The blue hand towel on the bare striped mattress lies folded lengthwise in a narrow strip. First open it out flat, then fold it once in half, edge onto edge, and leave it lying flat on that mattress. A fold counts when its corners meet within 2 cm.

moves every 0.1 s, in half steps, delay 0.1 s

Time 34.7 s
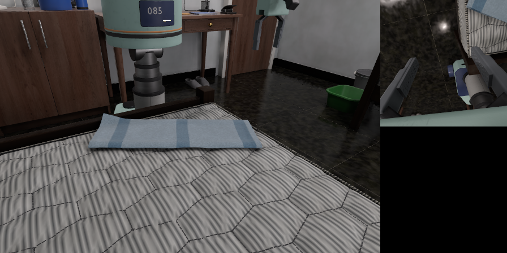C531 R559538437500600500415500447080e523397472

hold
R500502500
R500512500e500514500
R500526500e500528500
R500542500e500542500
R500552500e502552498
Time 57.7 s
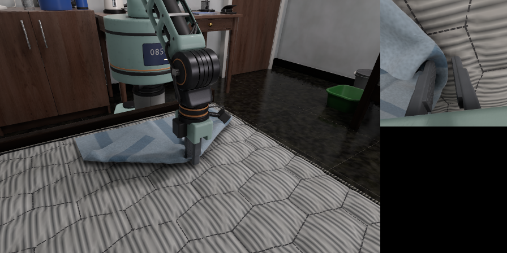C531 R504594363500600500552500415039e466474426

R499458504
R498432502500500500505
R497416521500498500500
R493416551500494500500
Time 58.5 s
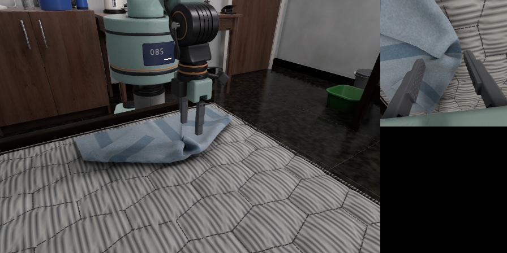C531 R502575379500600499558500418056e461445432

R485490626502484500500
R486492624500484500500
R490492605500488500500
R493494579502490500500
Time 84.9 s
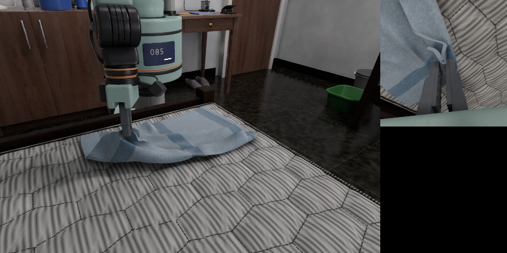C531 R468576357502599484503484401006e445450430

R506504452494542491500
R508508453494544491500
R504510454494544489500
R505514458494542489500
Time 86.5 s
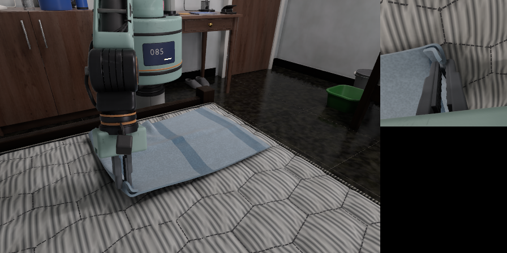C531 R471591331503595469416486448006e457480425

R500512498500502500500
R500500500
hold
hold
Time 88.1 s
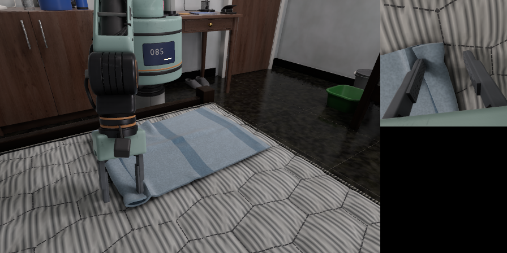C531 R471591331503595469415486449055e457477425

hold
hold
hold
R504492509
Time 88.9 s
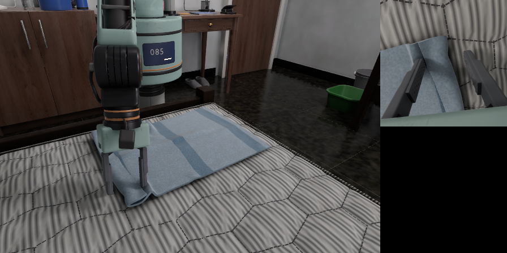C531 R473588335503595469415486449056e459471426

R509512521
R496512509
R484508500
R471504490
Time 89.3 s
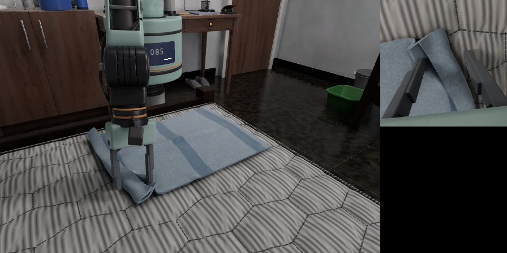C531 R474590338503595469415486449056e459470426

R460502486
R455502483
R453500482
R451500480
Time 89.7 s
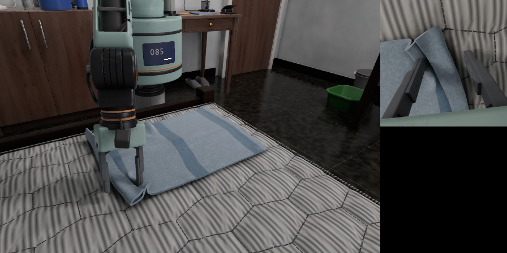C531 R467590335503595469415486449056e454472425

R452496478
R451494480
R451492480
R448490479
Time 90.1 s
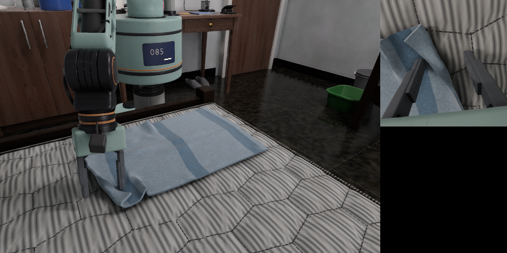C531 R458590332503595469415486449056e448476425

R446492479
R447492481
R448486485
R455470492
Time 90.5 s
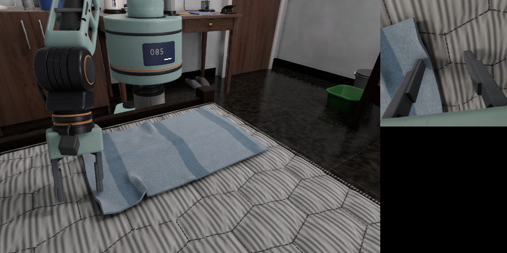C531 R449589328503595469415486449056e442479425

R464454504
R476434522
R486426538
R495432544
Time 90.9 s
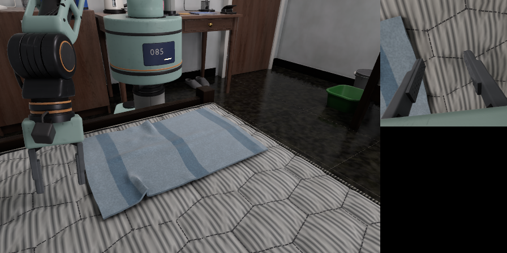C531 R443580330503595469415486449056e438466427

R503448540
R504472526
R503486514
hold
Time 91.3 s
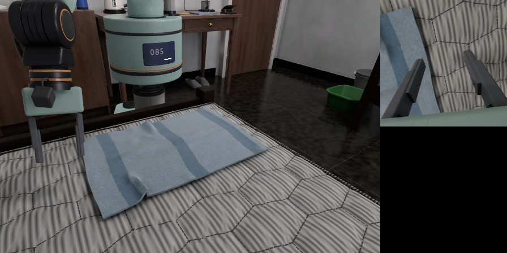C531 R443571336503595469415486449056e438456429

hold
hold
R497502515504508499500
R493504534508516498500
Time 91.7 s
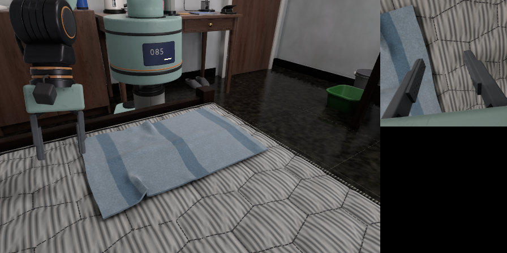C531 R443571336503595469415486449056e438455429

R486504558512526497500
R482506576513534495500
R480506586515540495500
R481508592517542494500
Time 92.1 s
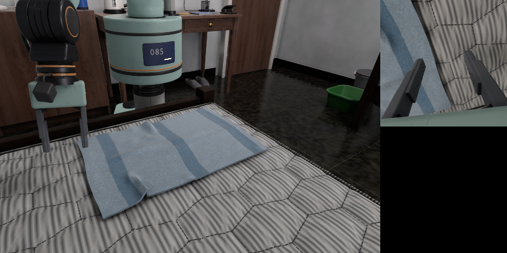C531 R441572345501597474409490461056e439450430

R481506592518542496500
R481506592518542496500
R482506594518542496500
R483506592517542494500
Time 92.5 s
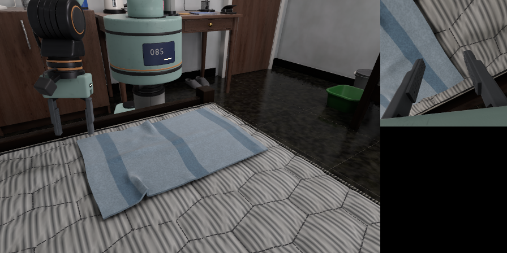C531 R437574362498599484401496486056e442443433

R483506590517540494500
R484506585518538496500
R487506570514532497500
R491502551510524498500
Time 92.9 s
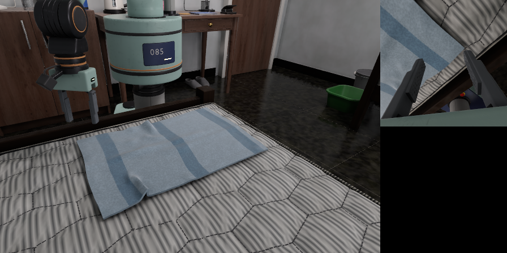C531 R434575380499600496401500514056e442437436

R494502528
R497500513
hold
hold
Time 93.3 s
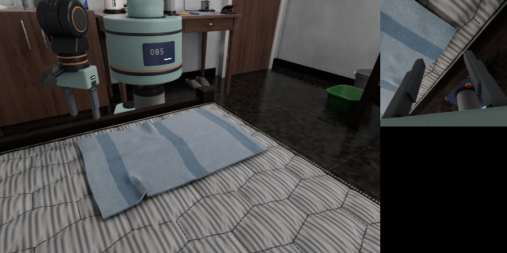C531 R433575385500600499402500522056e441436436

R504518491
R506540482
R509562475
R510568473
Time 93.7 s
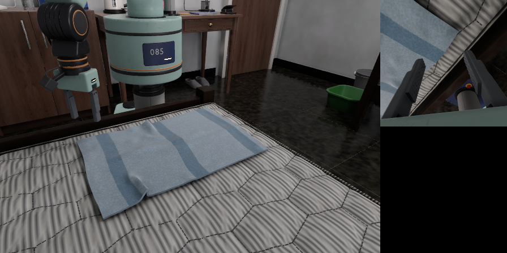C531 R434580383500600500402500522056e442442433

R507560478
R505548485
R501536494
R500528498
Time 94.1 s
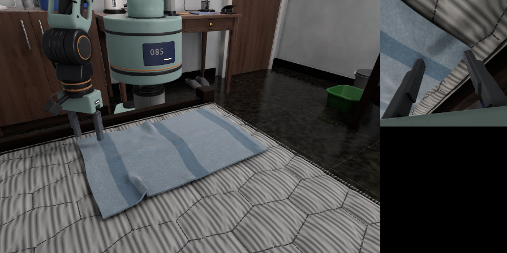C531 R435590379500600500402500522056e443451430

R496518499
R489508498
R485506497
R481508498500502500492
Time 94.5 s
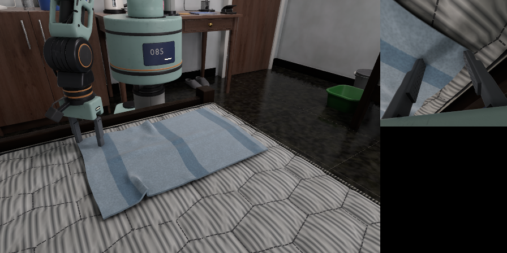C531 R435593379500600500402500522055e442453429

R485510499
R490512502500500502490
R494514501
R500510502500500500490
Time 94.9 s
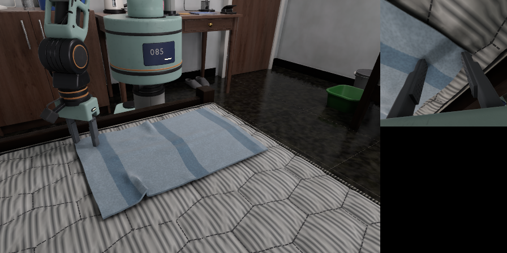C531 R433594379500600500402500522044e441454429

R498512502
R498510502500500500490
R498512502
R500508500500500500492
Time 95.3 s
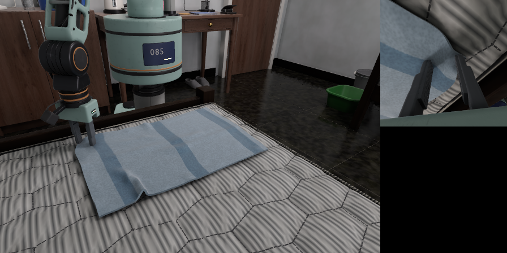C531 R433595379500600500402500522026e440455429

R500510500
R500508500500500500492
R500510500
R500508500500500500494
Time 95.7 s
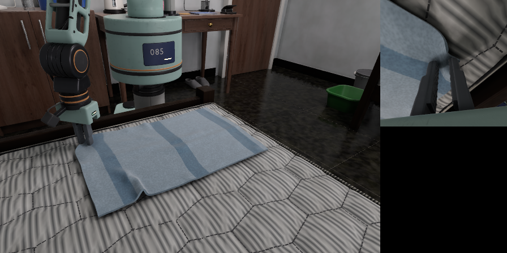C531 R433597379500600500402500522011e440456429

R500510500500500500495
R500508500
hold
hold
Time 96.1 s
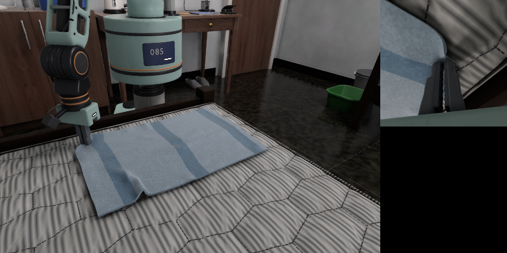C531 R433597379500600500402500522003e440457428

hold
hold
hold
hold
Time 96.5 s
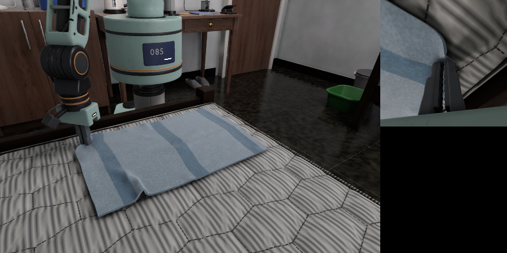C531 R432597379500600500402500522003e440457428

R500502500
R500496500
R504480501
R508462500
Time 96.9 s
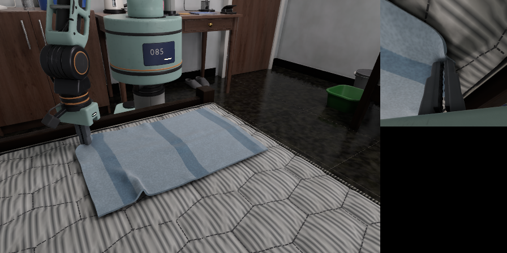C531 R433597379500600500402500522003e440456429

R512450497
R510452498500500500495
R506468499
hold
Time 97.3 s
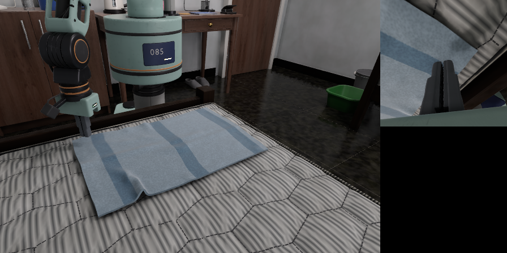C531 R434589378500600499402500522001e442449430

hold
hold
R498502500500500500521
R494504501500500500540
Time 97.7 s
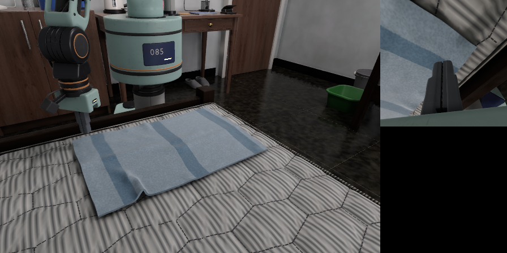C531 R434588378500600500402500522000e442449430

R492506502500500500540
R490508500500500500540
R492514500500500500540
R494520499500500500533
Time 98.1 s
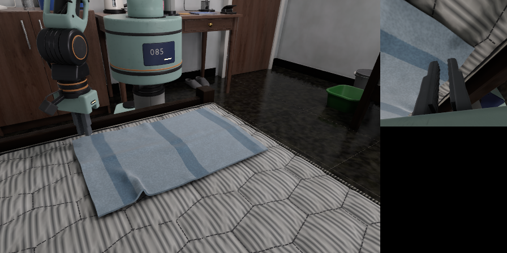C531 R433589378500600500402500522036e441450430

R498524500
R500526502500500500494
R500520502
R500514502500500500490
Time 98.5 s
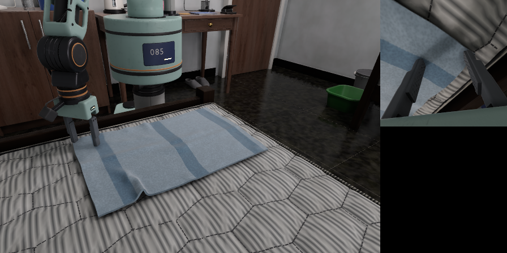C531 R432593378500600500402500522056e440453429

R500516502500500500490
R500516502
R500514502500500500490
R500516502500500500490
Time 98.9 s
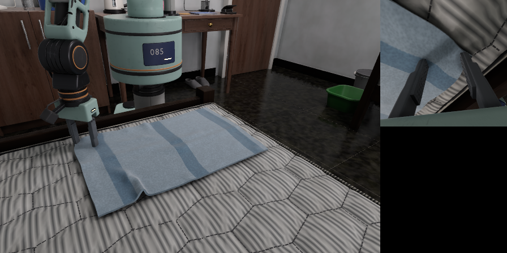C531 R433594378500600499402500522042e440455429

R500512502500500500490
R500514502500500500490
R498512500500500500490
R498512502500500500490
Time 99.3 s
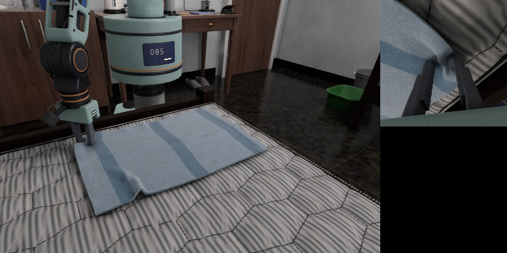C531 R433595378500600499402501522022e440456429

R498510500500500500492
R500512502500500500492
R500510500500500500494
R500510500
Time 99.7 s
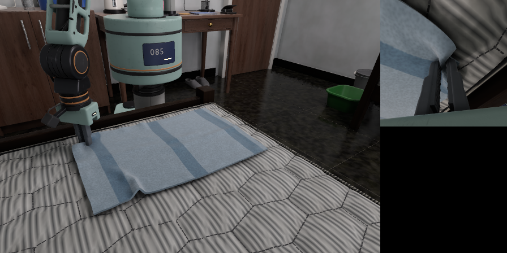C531 R433597378500600499402501522005e440457428

hold
hold
hold
R500508502500500500490
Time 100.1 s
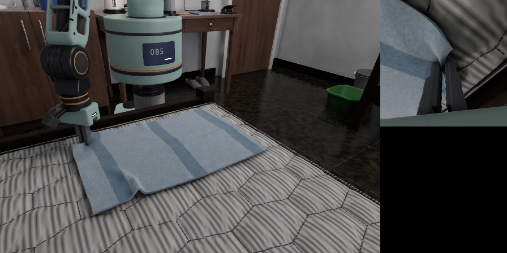C531 R433597378500600499402501522005e440457428

hold
hold
R498504502
R500496502
